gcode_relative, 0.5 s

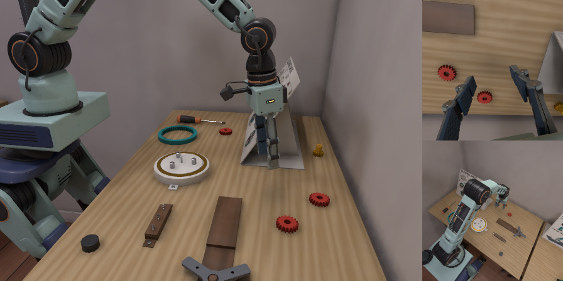R 608 -15 120, 13 5 -99, -34 94 1, 66. Base. Camera 600 -701 466, -17 89 -42, 98 19 -1

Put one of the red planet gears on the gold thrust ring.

G91 G1 X100.6 Y-20.2 Z-3.8 A0.9 B-2.9 C17.6 S66.5
